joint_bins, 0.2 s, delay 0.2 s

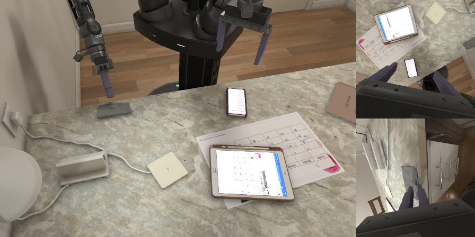R joints 46 47 36 127 -21 -6 27, 504 -74 33, 43 59 -68, -39 -57 -73, 15. L joints 21 -13 7 114 -18 75 -10, 354 357 306, 0 0 -100, 0 -100 0, 110. Torso joints 532. Camera 1011 530 774, -56 -32 -76, -51 86 2

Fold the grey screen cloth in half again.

119 126 129 113 121 157 119 34 128 128 128 128 128 128 128 255 128
